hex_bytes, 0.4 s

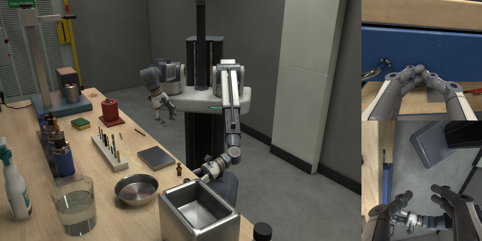R -83 599 1355, 30 95 8, 64 -26 73, 36, tips 0 -27 145, 12 26 147, -12 26 146. L 7 779 1086, -86 28 -43, -45 -2 89, 0, tips 0 6 144, 12 -2 144, -12 -3 146. Camera 1563, -1 41 91, 100 3 0

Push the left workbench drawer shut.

800800800800800800B6180080080080080080080080080088B7E09F181883A813FFF800800800800800800800800800
